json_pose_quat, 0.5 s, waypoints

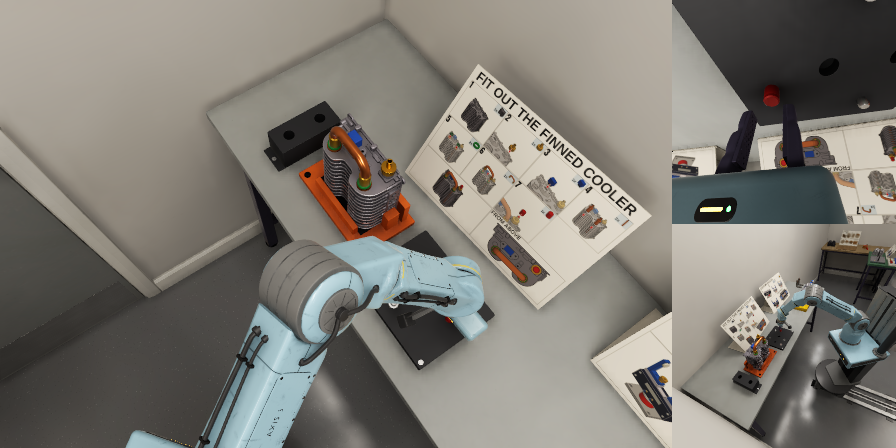R 570 -266 68, 14 -11 -98, 60 80 0, 32. Base. Camera 233 -139 1081, 40 12 -91, 30 -95 0
{"arm": {"position": [0.570, -0.266, 0.068], "rotation": [0.082, 0.314, 0.946, -0.030], "gripper": 0.032}, "base": [0.000, 0.000, 0.000]}

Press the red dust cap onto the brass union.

{"arm": {"position": [0.571, -0.268, 0.060], "rotation": [0.083, 0.313, 0.946, -0.030]}}
